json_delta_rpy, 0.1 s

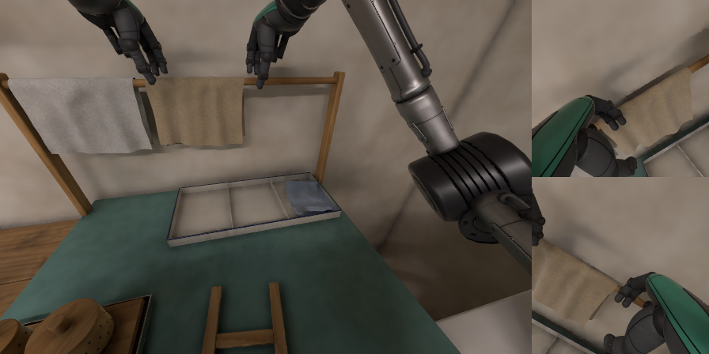R 607 -35 385, 29 22 -93, 93 16 33, 48, tips 15 15 124, 23 78 125, 6 78 125, -10 40 66, -22 39 59. L 594 167 390, 18 -18 -97, -98 -7 -17, 48, tips 15 -15 124, 24 -79 125, 6 -78 125, -10 -40 66, -22 -40 59. Base. Head -6 26. Camera 149 -9 422, 83 -9 -55, -10 -100 1

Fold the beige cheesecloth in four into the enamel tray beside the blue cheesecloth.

{"right": {"position": {"x": 12.1, "y": 9.2, "z": 5.6}, "rotation": {"roll": 0.7, "pitch": -0.9, "yaw": -0.3}}, "left": {"position": {"x": 12.0, "y": 8.9, "z": 6.2}, "rotation": {"roll": -0.7, "pitch": -0.4, "yaw": 0.6}}}
